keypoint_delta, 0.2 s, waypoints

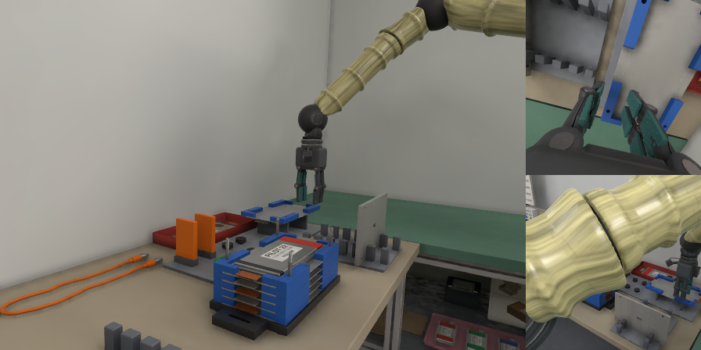R 148 195 1055, 1 100 0, -84 1 54, 40. Base. Camera 1130, 0 13 99, 100 -3 0

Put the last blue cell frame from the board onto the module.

R500519501500500499500500500 B500500500
